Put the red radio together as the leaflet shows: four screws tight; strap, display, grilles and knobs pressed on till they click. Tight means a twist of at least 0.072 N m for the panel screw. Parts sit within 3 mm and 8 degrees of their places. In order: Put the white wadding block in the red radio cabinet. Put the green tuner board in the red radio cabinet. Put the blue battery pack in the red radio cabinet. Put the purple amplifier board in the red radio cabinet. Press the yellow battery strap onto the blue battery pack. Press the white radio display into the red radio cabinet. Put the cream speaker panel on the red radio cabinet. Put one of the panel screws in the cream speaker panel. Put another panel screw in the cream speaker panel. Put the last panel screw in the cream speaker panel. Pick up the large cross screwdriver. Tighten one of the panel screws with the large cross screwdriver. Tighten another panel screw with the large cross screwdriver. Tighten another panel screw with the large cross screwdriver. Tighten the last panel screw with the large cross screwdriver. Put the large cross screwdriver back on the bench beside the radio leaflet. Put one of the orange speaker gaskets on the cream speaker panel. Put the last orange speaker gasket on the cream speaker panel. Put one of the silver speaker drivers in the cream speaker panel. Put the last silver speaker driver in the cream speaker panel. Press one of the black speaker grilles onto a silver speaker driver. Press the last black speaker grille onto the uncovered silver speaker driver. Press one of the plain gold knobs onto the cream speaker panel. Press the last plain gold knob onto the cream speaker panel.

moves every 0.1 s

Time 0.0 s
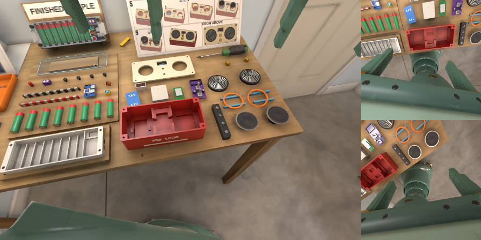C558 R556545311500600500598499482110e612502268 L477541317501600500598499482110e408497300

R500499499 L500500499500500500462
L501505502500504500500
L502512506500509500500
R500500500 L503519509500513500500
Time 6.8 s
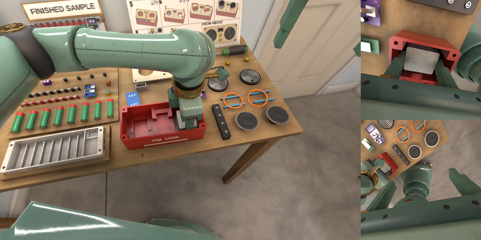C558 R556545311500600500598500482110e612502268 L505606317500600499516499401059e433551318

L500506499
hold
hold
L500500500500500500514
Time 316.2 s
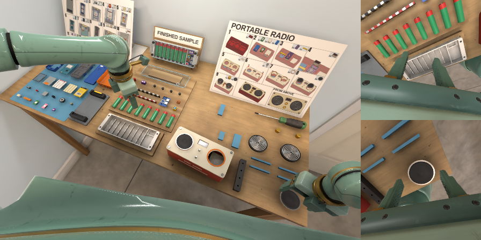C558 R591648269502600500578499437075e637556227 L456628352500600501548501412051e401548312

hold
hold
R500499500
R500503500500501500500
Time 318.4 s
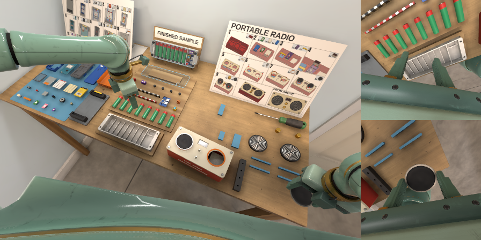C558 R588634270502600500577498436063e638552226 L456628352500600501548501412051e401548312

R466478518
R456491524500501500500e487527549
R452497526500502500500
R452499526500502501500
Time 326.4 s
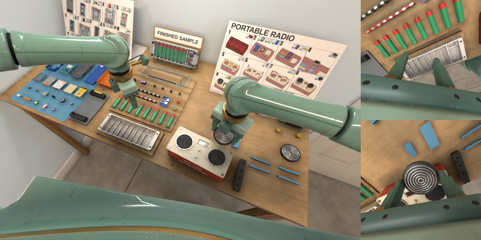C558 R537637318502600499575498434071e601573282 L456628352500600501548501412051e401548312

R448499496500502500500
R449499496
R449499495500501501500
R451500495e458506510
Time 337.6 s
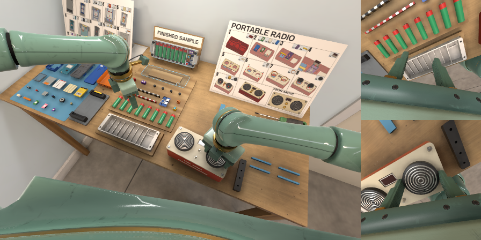C558 R533644301502600500573498431071e599580277 L456628352500600501548501412051e401548312

R500498499500500500510
hold
hold
hold
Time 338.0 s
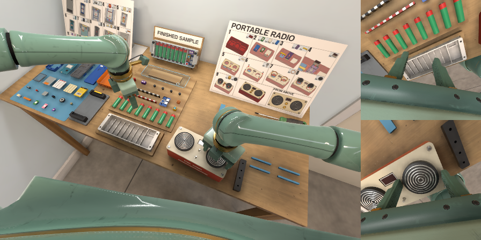C558 R533644301502600500572498431081e600580277 L456628352500600501548501412051e401548312

R500496500
R500491500
R509487504500499500500
R522486510500497500500
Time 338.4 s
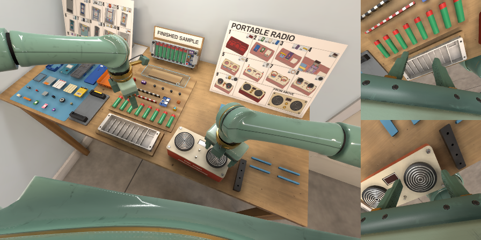C558 R536640302502600500573498432081e601578278 L456628352500600501548501412051e402548312

R534490516500495500500
R541496519500495500500
R545499521500494500500
R545500522500494500500
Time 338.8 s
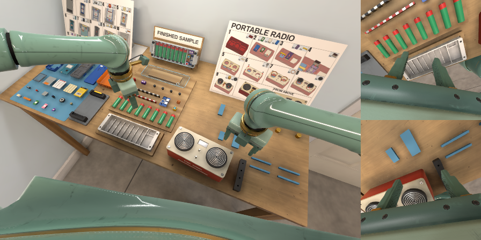C558 R554638310502600500579498439081e612572273 L456628352500600501548501412051e401548312

R545500522500494500500
R545500521501494499500
R545500521501494499500
R545499521501494500500
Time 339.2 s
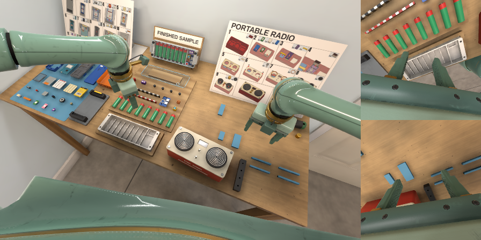C558 R574638320502600500584498446081e618569267 L456628352500600501548501412051e401548312

R546499521500494500500
R545500521500493499500
R544501521501494499500
R543503521501494499500
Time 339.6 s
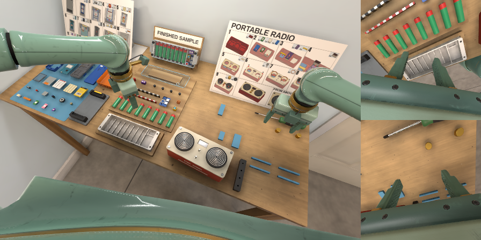C558 R594639329502600500589498454081e621567265 L456628352500600501548501412051e401548312

R536512517501495499500
R524526512501497500500
R513532506500498500500
R504530502
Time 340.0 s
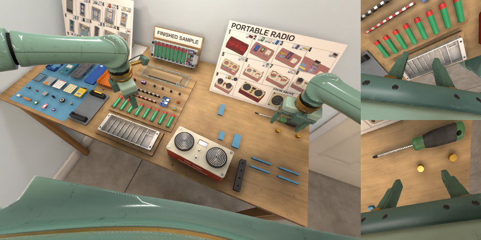C558 R603649334502600500591498459081e618570267 L456628352500600501548501412051e401548312

R499521500501500499500
R498509499
hold
hold
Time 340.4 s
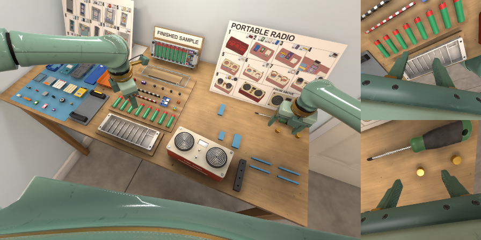C558 R603653334502600500591498459081e616573267 L456628352500600501548501412051e401548312

R501507502499500500460
R502515504498500501460
R501517503499500501460
R500515501500500500482
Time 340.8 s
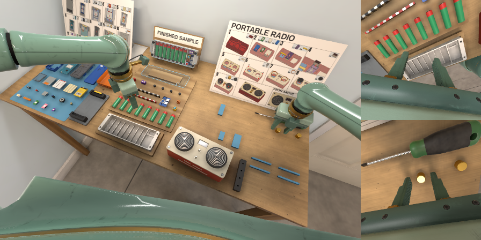C558 R604659335501600498591498459030e612575269 L456628352500600501548501412051e401548312

R500509500
hold
R500500499
hold
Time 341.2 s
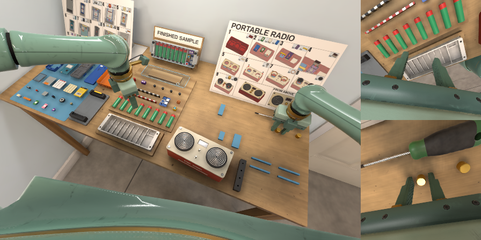C558 R604661335501600499591498459030e611576270 L456628352500600501548501412051e401548312

R500500500500500500470
R500499500
hold
hold
hold
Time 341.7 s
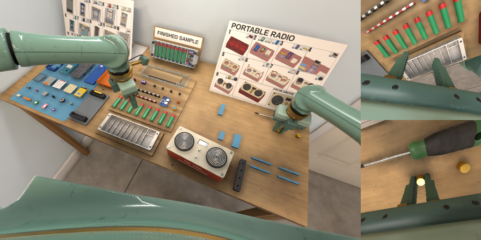C558 R604661335501600499591498459017e611576270 L456628352500600501548501412051e401548312

R500496500
R500489500
R500474499
R499460499
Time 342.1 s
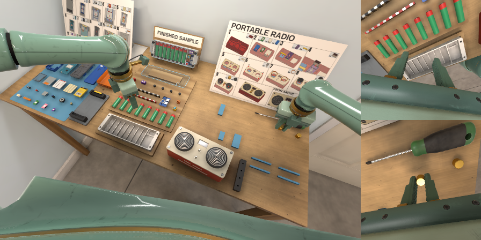C558 R604653335502600499591498459017e614574269 L456628352500600501548501412051e401548312

R495453497
R487454495
R472469490
R458485485499501500500
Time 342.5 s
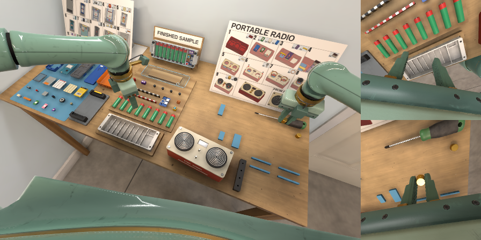C558 R595637332502600499591498458017e620567267 L456628352500600501548501412051e401548312

R451495483
R449498483499501501500
R448500483499501501500
R448500482499501501500
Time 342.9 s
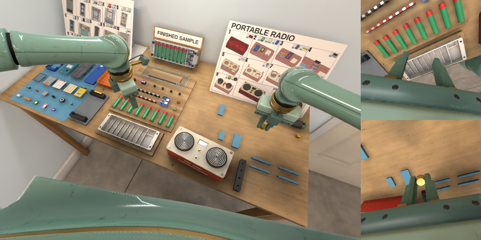C558 R573636325502600499590498457017e617568269 L456628352500600501548501412051e401548312

R449500482499501501500
R449500482500502500500
R450500483
R450499483499501501500
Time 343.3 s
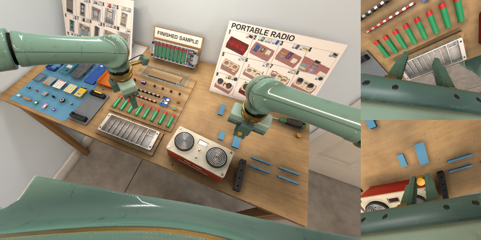C558 R551637317502600499589498455017e609571276 L456628352500600501548501412051e401548312

R450499483499501501500
R450500482
R449500482500501500500
R451500483
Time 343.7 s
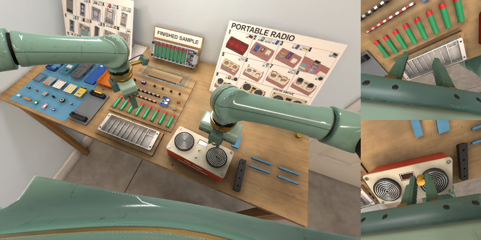C558 R528637310502600499588498453017e596574284 L456628352500600501548501412051e401548312

R462504487500501501500
R475507491
R488505495
hold
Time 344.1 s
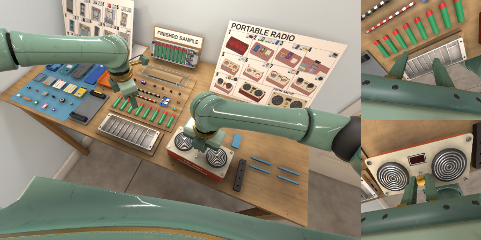C558 R519639307501600499588498453017e587577287 L456628352500600501548501412051e401548312

hold
R500500500
R500501500
R500507501501501499500
R500513501
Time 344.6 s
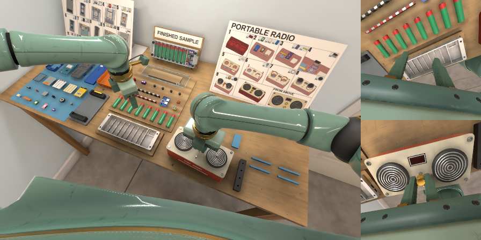C558 R519640307502600499588498452017e587577287 L456628352500600501548501412051e401548312

R500514500501501499500
R500512500
R500507500
hold
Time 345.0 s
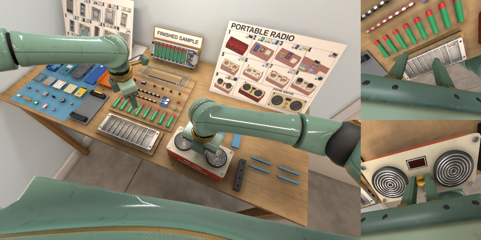C558 R519644308502600500587498451017e585579286 L456628352500600501548501412051e401548313

hold
R500501500
R500498500
hold
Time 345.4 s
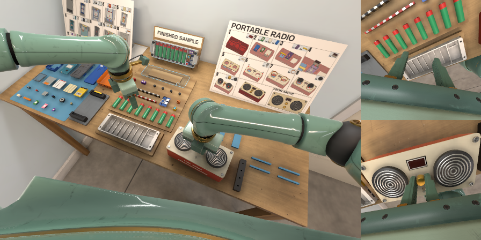C558 R519644307503600500587498451017e586579286 L456628352500600501548501412051e401548312

hold
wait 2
R500500500
R500501500
R499501499
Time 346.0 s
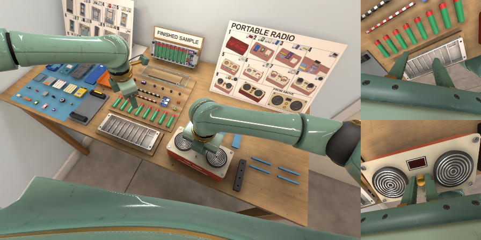C558 R519644308503600500587498451017e586579286 L456628352500600501548501412051e401548312

R499501499
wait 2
R500501500499500500515
R500501500499500500506
hold
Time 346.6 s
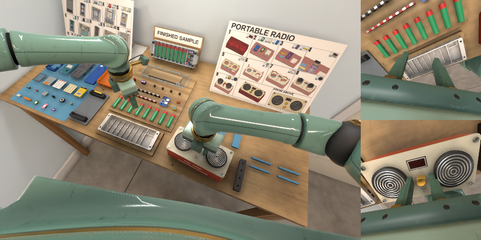C558 R519644308503600499587497451022e585579286 L456628352500600501548501412051e401548312

hold
R500496499
R500489499
R500485500e502495502
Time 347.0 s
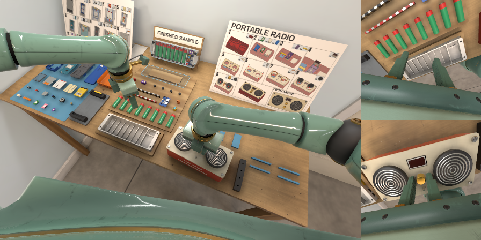C558 R519642307502600499587497451023e586578286 L456628352500600501548501412051e401548312

R500485500
R500490499
R500495499
hold
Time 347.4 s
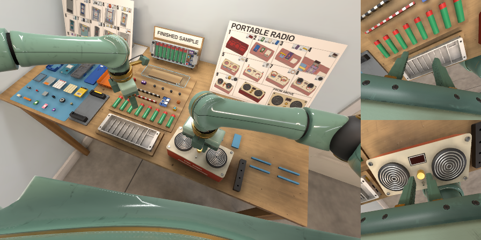C558 R519638307502600499587497451023e586577287 L456628352500600501548501412051e401548312

hold
hold
R513496502501500500508
R528493506
R541495509500499500500
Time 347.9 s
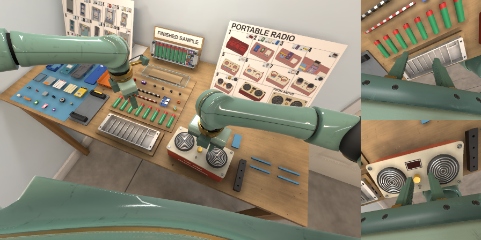C558 R525637309503600500587498451031e592575286 L456628352500600501548501412051e402548312

R549498510
R553500511500499500500
R554500511500499500500
R554500511500498500500
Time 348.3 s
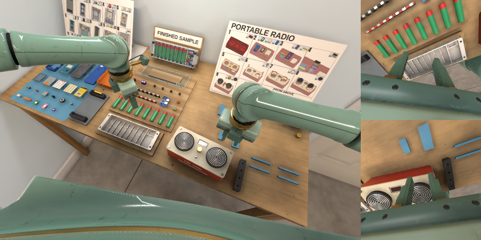C558 R547636313502600499588498453031e608571277 L456628352500600501548501412051e401548312

R553500511
R553500511501499499500
R554499512501499499500
R554499512
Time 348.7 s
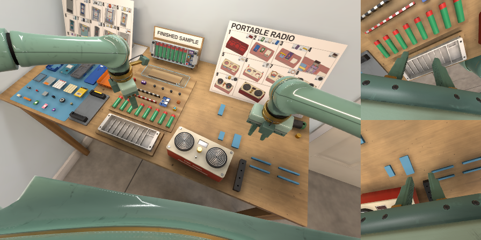C558 R571636318502600500589498455031e619567267 L456628352500600501548501412051e401548312

R553500511500499500500
R553500511500498500500
R553500511
R553500511501499499500
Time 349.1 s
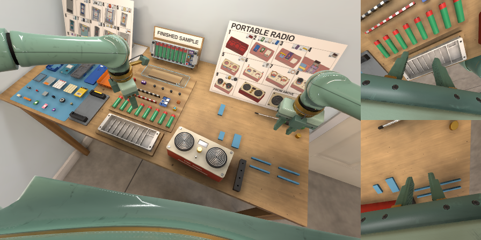C558 R594636323501600499590498457031e625564261 L456628352500600501548501412051e401548312

R554500511501499499500
R551502510501499500500
R548507510501499500500
R534522507
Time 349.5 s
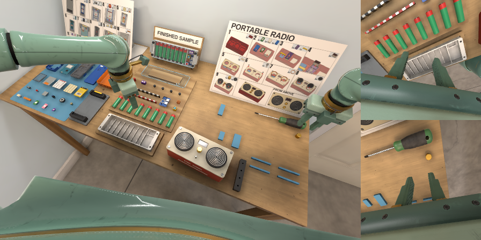C558 R617638328501600500591499458031e626563259 L456628352500600501548501412051e401548312

R519534504500499499500
R508537502
R501531501
R498518499
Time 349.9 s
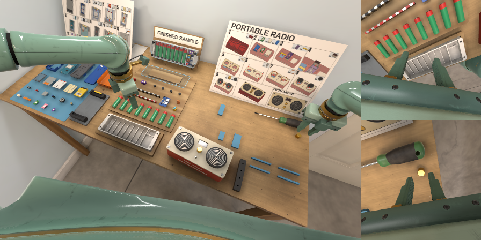C558 R623652328502600499591498459031e621570262 L456628352500600501548501412051e401548312

hold
hold
R500500500
hold
hold
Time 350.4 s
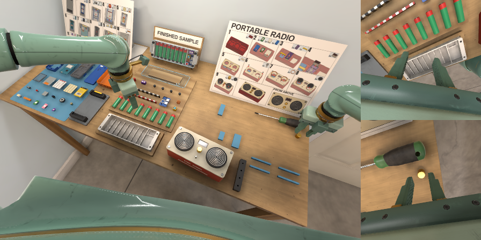C558 R622654328502600500591498459031e621571262 L456628352500600501548501412051e401548312

R500507500499500501500
R501515500
R500517500499500501500
R500514500
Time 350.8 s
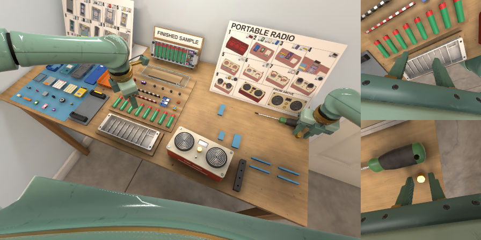C558 R623659329500600498591499459031e618573264 L456628352500600501548501412051e401548312

R500508499
hold
R500500499
hold
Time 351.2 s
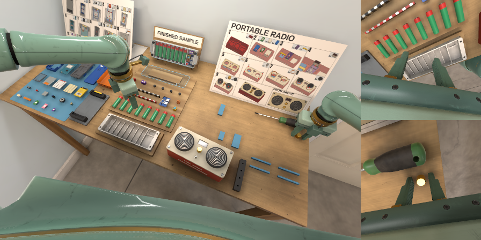C558 R623661328500600498591499459031e617574265 L456628352500600501548501412051e401548312

R500500500500500500469
hold
hold
hold
hold
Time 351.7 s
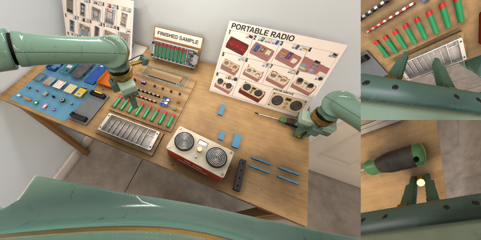C558 R623661329500600498591499459017e616575265 L456628352500600501548501412051e401548312

R500495500
R500489499
R500474499
R499458500
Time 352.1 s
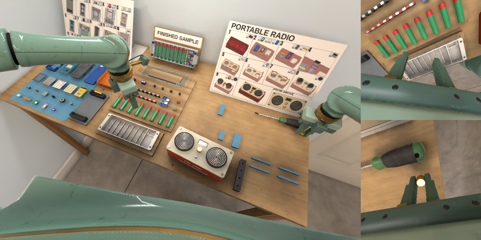C558 R623653328501600499591499459017e619572263 L456628352500600501548501412051e401548312

R497450499
R492451497
R476464493499501500500
R460479489
